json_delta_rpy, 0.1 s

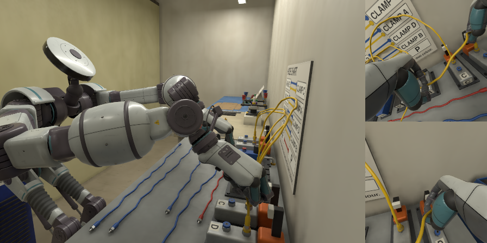R 1035 -374 133, 26 35 -90, 82 -58 1, 0, tips 24 50 134, 28 65 136, 9 56 79. L 919 -160 147, 9 1 -100, -99 -8 -9, 0, tips 25 -47 133, 28 -65 136, 9 -56 79. Base. Camera 1027 -892 433, -30 93 -22, 95 32 1

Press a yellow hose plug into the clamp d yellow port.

{"right": {"position": {"x": -2.6, "y": 1.7, "z": 4.9}, "rotation": {"roll": -0.7, "pitch": 0.1, "yaw": 0.5}}, "left": {"position": {"x": 0.5, "y": 2.8, "z": 5.0}, "thumb": {"thumb_x": 0.0, "thumb_y": 5.0, "thumb_z": 2.0}, "index": {"index_x": -1.0, "index_y": -6.0, "index_z": 2.0}, "middle": {"middle_x": 0.0, "middle_y": 0.3, "middle_z": 4.0}}}
